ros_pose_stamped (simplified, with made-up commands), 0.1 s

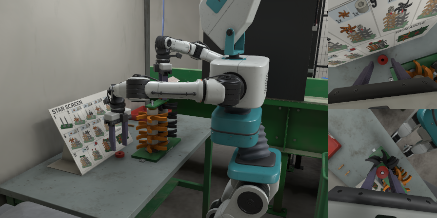R 416 -86 258, 0 0 -100, -62 79 0, 43. L 548 130 59, 0 0 -100, -26 -97 0, 65. Base. Camera -137 1348 630, 34 -90 -27, -93 -36 1
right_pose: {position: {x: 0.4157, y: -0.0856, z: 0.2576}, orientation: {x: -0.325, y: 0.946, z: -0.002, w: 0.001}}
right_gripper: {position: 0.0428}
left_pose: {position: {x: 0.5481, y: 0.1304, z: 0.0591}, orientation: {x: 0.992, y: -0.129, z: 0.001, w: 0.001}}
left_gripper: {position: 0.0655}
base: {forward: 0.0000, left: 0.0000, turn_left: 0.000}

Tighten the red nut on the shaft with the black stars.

right_pose: {position: {x: 0.4156, y: -0.0857, z: 0.2574}, orientation: {x: -0.325, y: 0.946, z: -0.002, w: 0.000}}
right_gripper: {position: 0.0325}
left_pose: {position: {x: 0.5482, y: 0.1307, z: 0.0590}, orientation: {x: 0.992, y: -0.129, z: 0.001, w: 0.000}}
